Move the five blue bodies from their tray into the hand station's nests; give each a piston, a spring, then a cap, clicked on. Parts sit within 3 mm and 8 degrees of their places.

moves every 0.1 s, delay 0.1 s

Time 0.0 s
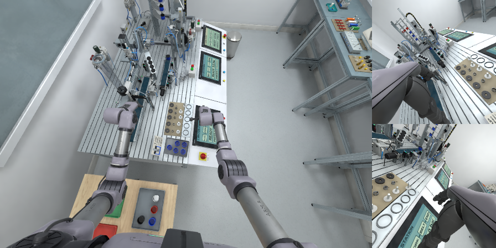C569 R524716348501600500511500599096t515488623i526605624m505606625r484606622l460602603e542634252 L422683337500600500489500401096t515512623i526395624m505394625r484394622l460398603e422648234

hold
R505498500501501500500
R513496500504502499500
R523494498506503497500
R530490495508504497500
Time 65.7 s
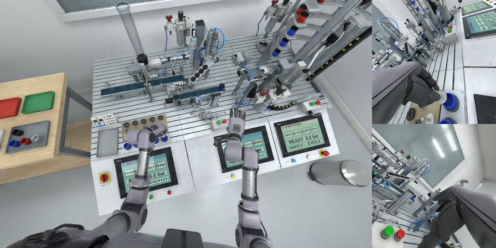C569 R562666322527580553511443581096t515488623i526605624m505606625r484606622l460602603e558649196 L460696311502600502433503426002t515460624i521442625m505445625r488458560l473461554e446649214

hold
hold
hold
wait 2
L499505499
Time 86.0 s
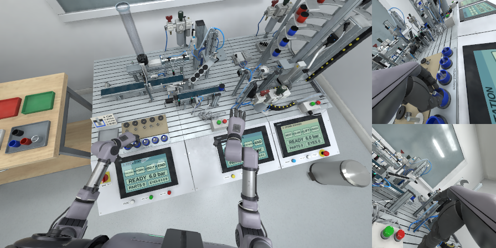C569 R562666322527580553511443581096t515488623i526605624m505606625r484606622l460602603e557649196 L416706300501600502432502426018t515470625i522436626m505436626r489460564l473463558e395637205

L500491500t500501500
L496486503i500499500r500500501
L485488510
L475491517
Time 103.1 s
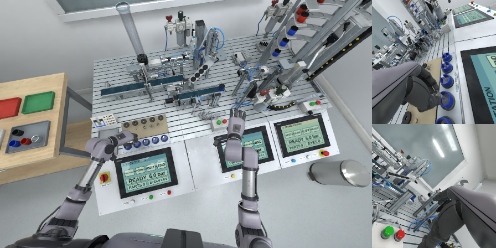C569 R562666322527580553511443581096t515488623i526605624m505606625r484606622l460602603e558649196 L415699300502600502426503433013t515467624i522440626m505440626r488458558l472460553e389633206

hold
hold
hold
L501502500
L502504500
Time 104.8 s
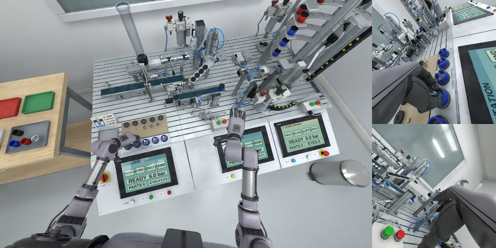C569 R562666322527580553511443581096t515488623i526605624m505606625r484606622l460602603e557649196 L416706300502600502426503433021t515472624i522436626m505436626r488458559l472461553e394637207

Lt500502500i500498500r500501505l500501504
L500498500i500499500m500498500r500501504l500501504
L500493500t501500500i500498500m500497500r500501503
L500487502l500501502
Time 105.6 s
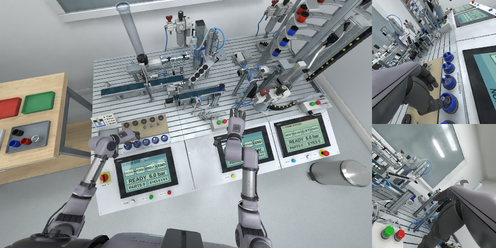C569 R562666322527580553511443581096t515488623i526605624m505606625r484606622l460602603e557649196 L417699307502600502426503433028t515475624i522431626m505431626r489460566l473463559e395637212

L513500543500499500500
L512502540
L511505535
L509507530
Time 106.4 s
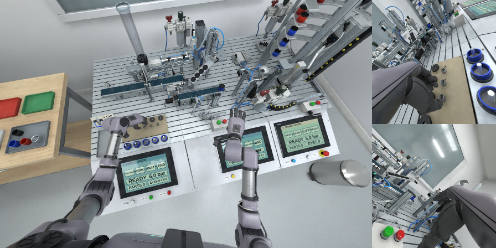C569 R562666322527580553511443581096t515488623i526605624m505606625r484606622l460602603e557649196 L425705330502600502427503432028t515475624i522431626m505431626r489460566l473463559e412643236

hold
L500501500
hold
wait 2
L500507500499500500500
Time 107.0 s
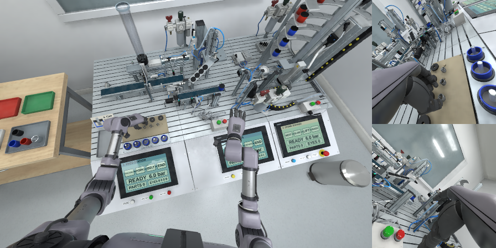C569 R562666322527580553511443581096t515488623i526605624m505606625r484606622l460602603e557649196 L425705330502600502427503432028t515475624i522431626m505431626r489460566l473463559e413643236

L499513500
L500514500
L500511500t500498500i500503500m500502500
L500508500t500495500i499506500m500506500
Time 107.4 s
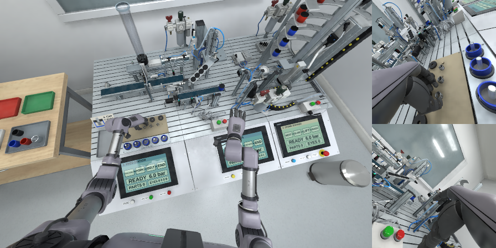C569 R562666322527580553511443581096t515488623i526605624m505606625r484606622l460602603e557649196 L424710330502600501427502432028t515475624i522431626m505431626r489460566l473463559e414643238

L500505500i499507500
Lt499496500i499507500m500506500
Lt499496500m500506499
Lt500496500
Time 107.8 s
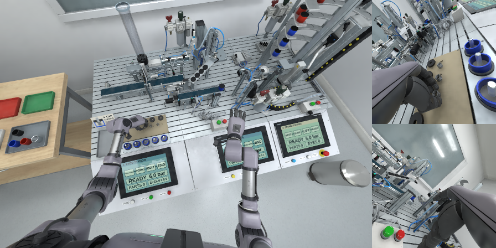C569 R562666322527580553511443581096t515488623i526605624m505606625r484606622l460602603e557649196 L424712330502600501427502432015t515469624i522440626m505438626r489460566l473463559e415643238

Lt500500499i500503499m500501499
Lt501495498i500505498m500502499r500500499
Lt501493498m500503499r500500497l500500498
L500499500t501495499i500503499m500502499
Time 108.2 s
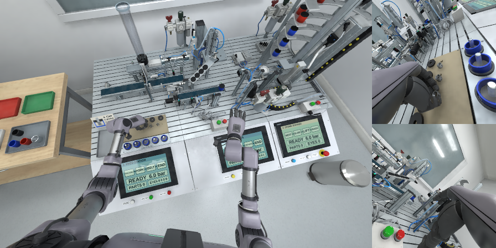C569 R562666322527580553511443581096t515488623i526605624m505606625r484606622l460602603e557649196 L424712330502600501427502432013t515469624i521442625m505440625r489460565l473463559e415643238

L500493500t500496499m500502499r500500497l500500497
L500485499r500500497
L501477495r500499498l500499498
L502472488
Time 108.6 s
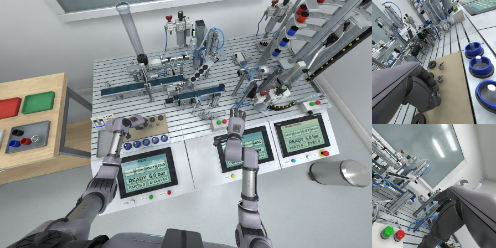C569 R562666322527580553511443581096t515488623i526605624m505606625r484606622l460602603e558649196 L425708330502600501427502432013t515468624i521442625m505440625r489460561l473463556e413643236

L506475473
L509482461t501494499m500503499r500499499l500499499
L510491456r500499498l500499498
L509498461t501493498i500503499r500499498
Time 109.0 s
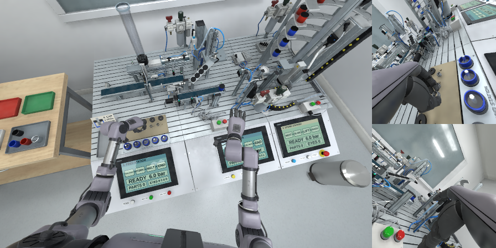C569 R562666322527580553511443581096t515488623i526605624m505606625r484606622l460602603e558649196 L427698317501600502427502432012t515468624i521442625m505440625r488459560l473461554e408644219

L508501469
L506502477r500500499l500500499
L503502485t500495499
L502501492t500497499
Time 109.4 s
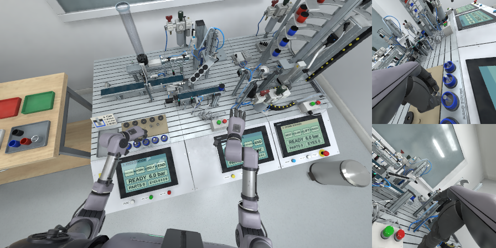C569 R562666322527580553511443581096t515488623i526605624m505606625r484606622l460602603e558649196 L430698305502600502427502432012t515468624i521442625m505440625r488458558l473461553e407643209

L501501497t500496499m500502499r500500501l500500501
Li500502500
L500500500
hold
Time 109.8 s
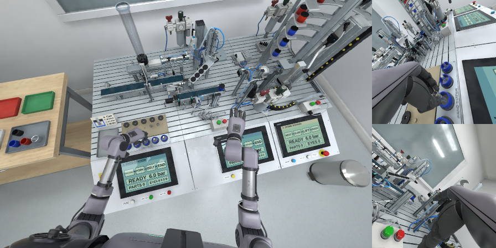C569 R562666322527580553511443581096t515488623i526605624m505606625r484606622l460602603e557649196 L431699303502600501427502432013t515468624i521442626m505440625r488458559l473461553e407643208

hold
L501503500
L502505500
L502506500
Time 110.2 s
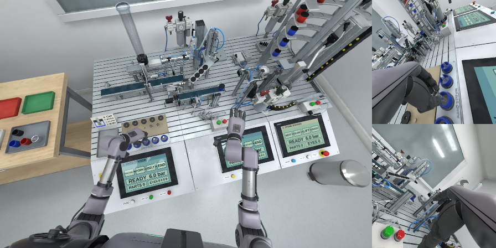C569 R562666322527580553511443581096t515488623i526605624m505606625r484606622l460602603e557649196 L431699303502600501427502432013t515468624i521442626m505440625r488458559l473461553e408644208

L500508500
L499511499
L500513499t500497499
L501512500t500499500i500501500m500501500
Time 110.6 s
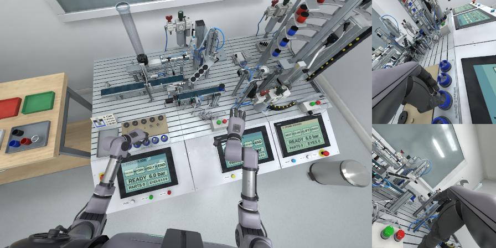C569 R562666322527580553511443581096t515488623i526605624m505606625r484606622l460602603e557649196 L431703303502600501427502432013t515468624i521442626m505440625r488458559l473461553e409644208

L501508500t500501500i500499500m500499500
L499504500
Lt500501500i500499500m500499500
Lt500501500i500498500m500499500
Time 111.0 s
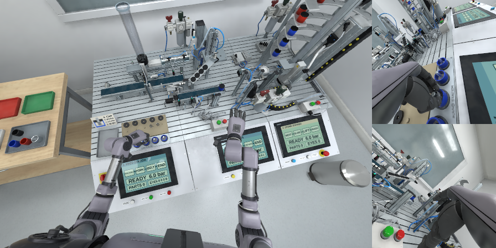C569 R562666322527580553511443581096t515488623i526605624m505606625r484606622l460602603e557649196 L431706303502600501427502432015t515470624i521441626m505439625r488458559l473461553e410645209

Lt500503500i500497500m500497500
Lt500505500i500496500m500496500
Lt500503500i500495500r500501502l500501502
L500499500t501500500m500499500r500501504l500501504
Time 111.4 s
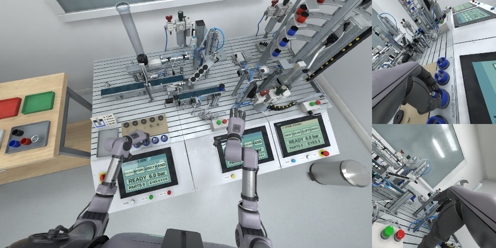C569 R562666322527580553511443581096t515488623i526605624m505606625r484606622l460602603e557649196 L431706303502600501427502432022t515473624i522437626m505435625r488458559l473461554e410645209

L500493500t500502500i500495500m500497500r500501505l500501504
L501486502t500501500r500501504l500501503
L502483511500501500500r500501503l500500502
L504485523500502500500
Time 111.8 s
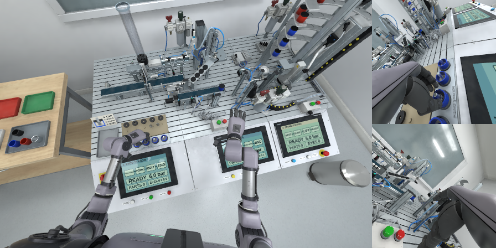C569 R562666322527580553511443581096t515488623i526605624m505606625r484606622l460602603e557649196 L431702304502600501427502432028t515475624i522432626m505432625r489460565l473463558e409644210

L506491537500504500500l500500501
L508496547500505500500
L508501548500504500500
L506506541500503500500
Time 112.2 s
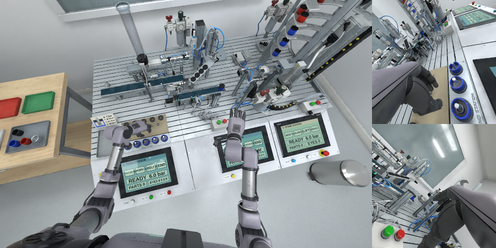C569 R562666322527580553511443581096t515488623i526605624m505606625r484606622l460602603e557649196 L434699321502600501423502437028t515475624i522431626m505432625r489460566l473462559e416645229

L504510530501502500500
L503512520501502501500
L502511510
L501508503
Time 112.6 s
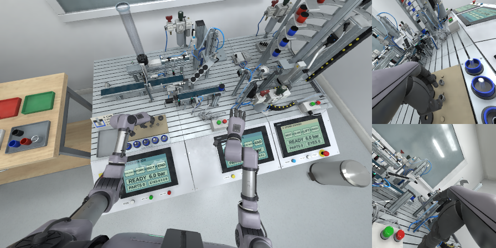C569 R562666322527580553511443581096t515488623i526605624m505606625r484606622l460602603e557649196 L436704332502600501421502439028t515475624i522431626m505432625r489460566l473462559e421644241

L500504500
hold
hold
hold
hold
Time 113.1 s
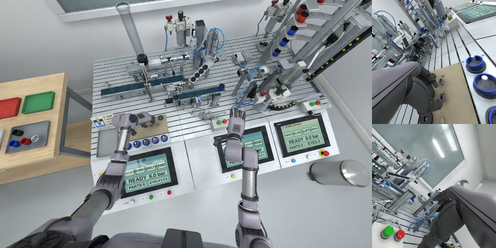C569 R562666322527580553511443581096t515488623i526605624m505606625r484606622l460602603e557649196 L436705333502600502421502439028t515475624i522431626m505432625r489460566l473462559e422644241

L499508500
L499515501500500499500
L500514500
L500511500t500499500i500504499m500502500
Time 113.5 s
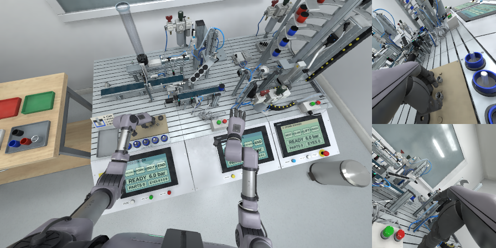C569 R562666322527580553511443581096t515488623i526605624m505606625r484606622l460602603e557649196 L436710333502600501421503439028t515475624i522431626m505432625r489460566l473462559e422644242

L500508500t500496500i499507499m500505500
L500505500t500492500m500505500
Lt500496500i500504500m500505500
Lt500497500i500504500m500505500
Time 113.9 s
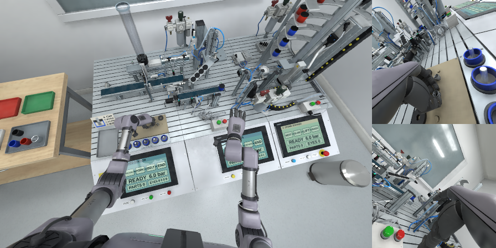C569 R562666322527580553511443581096t515488623i526605624m505606625r484606622l460602603e557649196 L436712333502600502421503439016t515469624i522438625m505437625r489460566l473462559e423643243

Lt500497500m500504500
Lt500501500i500501500m500501500
L500501500t500496499m500501499l500500499
Lt501493498i500502499m500503498r500500497l500500497
L500500500
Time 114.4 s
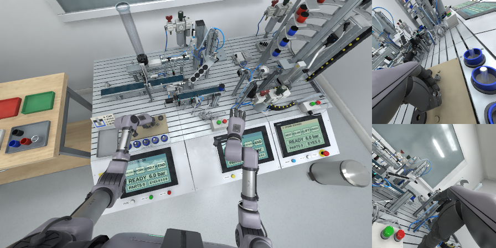C569 R562666322527580553511443581096t515488623i526605624m505606625r484606622l460602603e557649196 L436712333503600502421503439014t515469624i522440625m505440625r489460566l473462559e423643243

L500493500i500503499r500500497l500500498
L500485499m500503499r500500497l500500498
L502477494l500500498
L504472488r500500497l500500498
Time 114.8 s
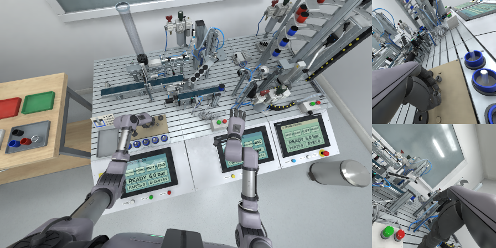C569 R562666322527580553511443581096t515488623i526605624m505606625r484606622l460602603e558649196 L436708333502600502421503439013t515468624i522440625m505440625r489460561l473462555e421644240

L509475474
L514482462r500499498l500499498
L516492458
L515498462
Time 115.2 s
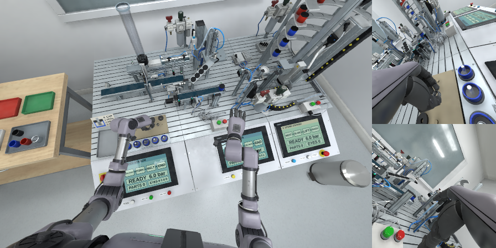C569 R562666322527580553511443581096t515488623i526605624m505606625r484606622l460602603e558649196 L440698320502600502421503439013t515468624i522440625m505440625r488460558l473462553e421647224

L512500470t500494498r500499499l500499499
L509501477
L505502486
L503502493
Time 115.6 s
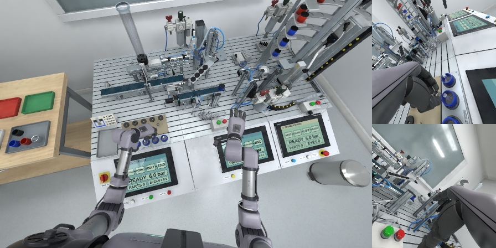C569 R562666322527580553511443581096t515488623i526605624m505606625r484606622l460602603e558649196 L445698308502600502421503439013t515467624i522440625m505440625r488458557l472461552e423648214

L501501497
hold
L500500500
hold
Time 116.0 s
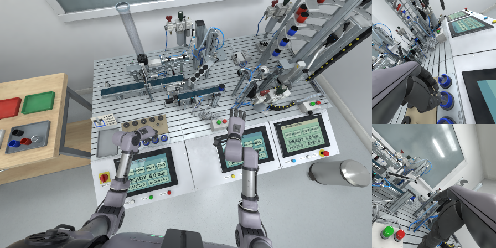C569 R562666322527580553511443581096t515488623i526605624m505606625r484606622l460602603e558649196 L446699307502600502421503439013t515467624i522440625m505440625r488458557l472461552e423648213

hold
L500503500
L501505500
L501506500
L500508500
L500511500
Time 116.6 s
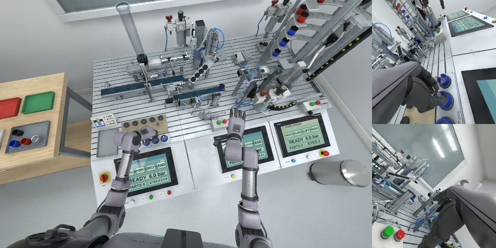C569 R562666322527580553511443581096t515488623i526605624m505606625r484606622l460602603e557649196 L446701307502600502421503439013t515467624i522440625m505440625r488458557l472461552e424648213

L500513500t500496499
L500511500t500499500i500501500m500501500
L500508500t500501500i500499500m500499500
L500505500
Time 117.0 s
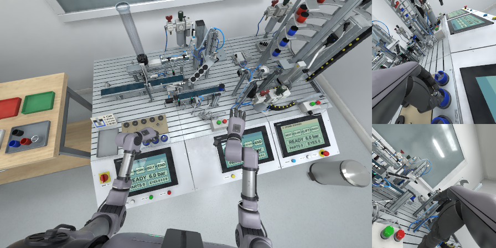C569 R562666322527580553511443581096t515488623i526605624m505606625r484606622l460602603e557649196 L446706307502600501421503439014t515468624i522440625m505440625r488458557l472461552e425649214

Li500499500m500499500
Lt500501500i500499500m500499500
Lt500503500i500497500m500497500
hold
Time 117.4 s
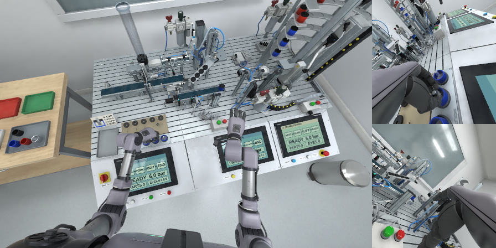C569 R562666322527580553511443581096t515488623i526605624m505606625r484606622l460602603e557649196 L446706307502600502421503439016t515469624i522438625m505438625r488458557l472461552e425649214

Lt500503500
Lt500501500i500498500m500497500r500501504l500501503
L500497500t500502500i500497500m500496500r500501505l500501505
L500491500i500496500r500501506
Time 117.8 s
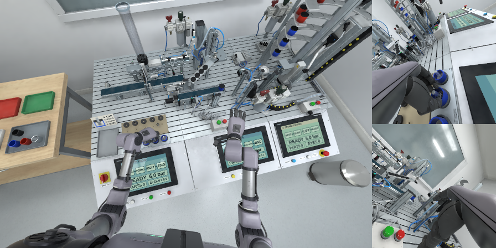C569 R562666322527580553511443581096t515488623i526605624m505606625r484606622l460602603e557649196 L446706307502600502421503439023t515472624i522435625m505435625r488459560l473461554e425649214

L500486504500499500500m500498500r500501504l500501504
L501486516500497500500r500500503
L502488530500495500500t500501501r500500502
L504493541500493500500l500500501
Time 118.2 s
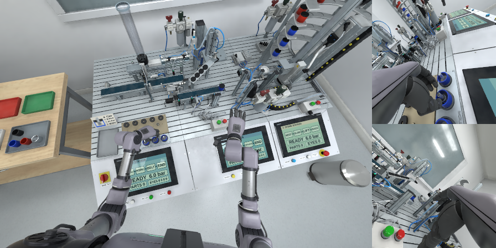C569 R562666322527580553511443581096t515488623i526605624m505606625r484606622l460602603e557649196 L446701311502600502423503437027t515474624i522432625m505432625r489460565l473463559e426649219

L504498545500492500500
L503502543500493501500
L502506537500494501500
L502509525501495500500
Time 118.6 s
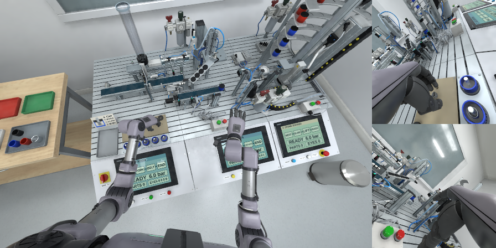C569 R562666322527580553511443581096t515488623i526605624m505606625r484606622l460602603e557649196 L447701330502600501430502429028t515475625i522432625m505432625r489460566l473462559e432647235

L501511515501497500500
L501509507
L501506503
L500503500500499500500
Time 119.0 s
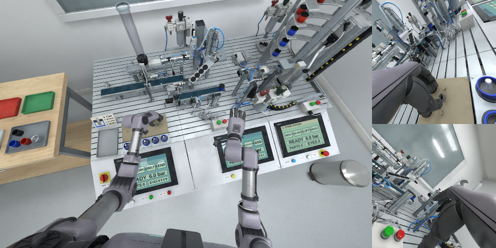C569 R562666322527580553511443581096t515488623i526605624m505606625r484606622l460602603e557649196 L448705336502600502432503426028t515475625i522432625m505432625r489460566l473462559e434646240

hold
hold
hold
hold
L500507500
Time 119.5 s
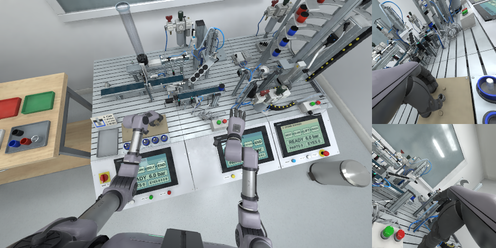C569 R562666322527580553511443581096t515488623i526605624m505606625r484606622l460602603e557649196 L448705336502600502433503426028t515475625i522432625m505432625r489460566l473462559e434646240

L499514499500500501500
L499515499
L500512500t500497500i500501500m500502500
L500507501t500494500i500504500m500505500
